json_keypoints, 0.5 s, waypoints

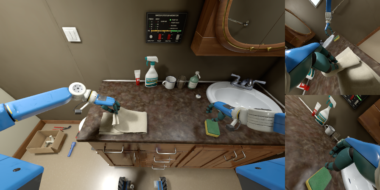R 468 -379 947, 17 3 -98, 97 16 17, 32, tips 15 23 125, 21 71 125, 4 70 126. L 496 152 940, 1 -32 -95, -4 95 -32, 0, tips 15 -35 125, 22 -49 125, 2 -48 125. Base. Head 0 46. Camera 133 0 1452, 70 0 -72, 0 -100 0
{"right": {"points": [447.4, -382.6, 1065.5, 442.5, -383.4, 942.8, 493.1, -375.0, 951.8], "thumb": [15.3, 23.3, 124.6], "index": [21.1, 70.7, 125.4], "middle": [4.1, 70.0, 125.5]}, "left": {"points": [494.6, 189.8, 1054.3, 495.9, 161.4, 937.3, 496.7, 142.4, 943.6], "thumb": [14.8, -35.3, 124.5], "index": [22.2, -49.3, 125.4], "middle": [2.2, -47.5, 124.6]}, "base": [0.0, 0.0, 0.000], "head": [0.000, 0.798]}

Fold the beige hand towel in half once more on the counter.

{"right": {"points": [447.6, -382.5, 1065.6, 442.6, -383.4, 942.9, 493.5, -374.9, 951.9], "thumb": [15.3, 23.4, 124.6], "middle": [4.0, 70.4, 125.8]}, "left": {"points": [495.5, 255.2, 996.3, 497.4, 222.7, 880.4, 498.7, 204.0, 887.4], "thumb": [19.6, -69.7, 108.5], "index": [18.0, -27.2, 113.8], "middle": [5.5, -38.3, 119.3]}}
